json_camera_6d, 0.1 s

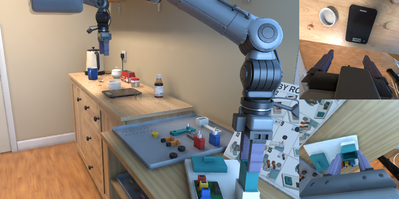R 237 146 647, -2 97 24, -3 24 -97, 48. L -279 -287 1672, 0 97 26, 42 24 -88, 94. Base. Camera 441, 0 -97 -26
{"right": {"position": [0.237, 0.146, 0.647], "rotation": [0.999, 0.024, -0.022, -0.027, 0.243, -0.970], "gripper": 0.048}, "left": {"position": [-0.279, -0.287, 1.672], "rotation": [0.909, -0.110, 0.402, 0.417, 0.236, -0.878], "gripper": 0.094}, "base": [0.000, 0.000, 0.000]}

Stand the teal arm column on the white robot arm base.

{"right": {"position": [0.237, 0.146, 0.646], "rotation": [1.000, 0.022, -0.022, -0.027, 0.245, -0.969], "gripper": 0.063}, "left": {"position": [-0.279, -0.287, 1.672], "rotation": [0.909, -0.110, 0.402, 0.417, 0.236, -0.878], "gripper": 0.094}, "base": [0.000, 0.000, 0.000]}
